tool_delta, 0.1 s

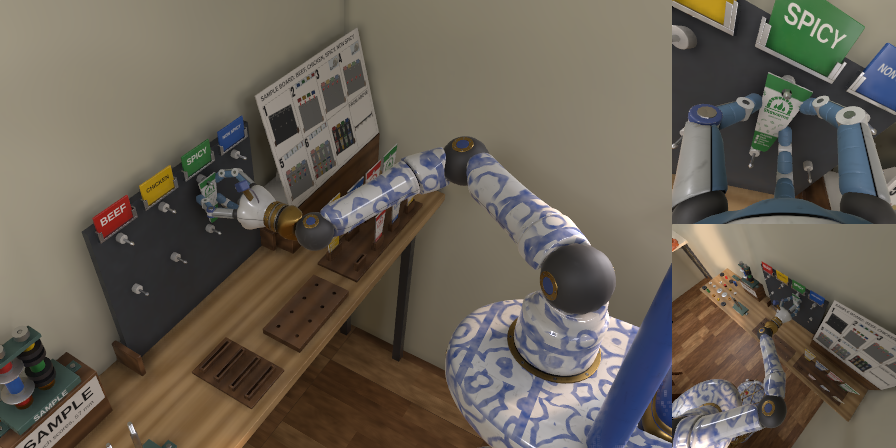R -257 799 1029, -85 2 53, 53 10 84, 43, tips 0 -36 146, 23 14 145, -22 14 146. Base. Camera 1088, 0 65 76, 100 0 0

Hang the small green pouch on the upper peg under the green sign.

R500500500500500500499t500499500i500501500m499500500 B500500500
